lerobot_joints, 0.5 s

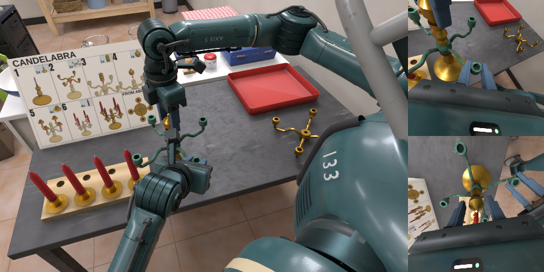R joints 98 5 -87 72 -84 96 -13, 490 32 223, 1 0 -100, -99 17 -1, 49. L joints 31 46 -43 135 57 -59 5, 385 42 162, 38 -72 -57, -88 -47 0, 23. Torso joints 380. Base. Camera 91 284 635, 52 -48 -71, -70 -72 -3
{"right_j1.pos": 97.7, "right_j2.pos": 5.2, "right_j3.pos": -86.9, "right_j4.pos": 72.5, "right_j5.pos": -84.2, "right_j6.pos": 95.7, "right_j7.pos": -12.7, "right_grip.pos": 44, "left_j1.pos": 31.4, "left_j2.pos": 45.8, "left_j3.pos": -42.9, "left_j4.pos": 135.4, "left_j5.pos": 56.6, "left_j6.pos": -58.7, "left_j7.pos": 5.3, "left_grip.pos": 21, "t1.pos": 380.2, "forward.pos": 0.0, "left.pos": 0.0, "turn_left.pos": 0.0}

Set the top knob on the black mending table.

{"right_j1.pos": 98.3, "right_j2.pos": 5.0, "right_j3.pos": -87.9, "right_j4.pos": 72.3, "right_j5.pos": -83.4, "right_j6.pos": 95.2, "right_j7.pos": 22.5, "right_grip.pos": 44, "left_j1.pos": 31.4, "left_j2.pos": 45.8, "left_j3.pos": -42.9, "left_j4.pos": 135.4, "left_j5.pos": 56.7, "left_j6.pos": -58.7, "left_j7.pos": 5.4, "left_grip.pos": 0, "t1.pos": 380.2, "forward.pos": 0.0, "left.pos": 0.0, "turn_left.pos": 0.0}
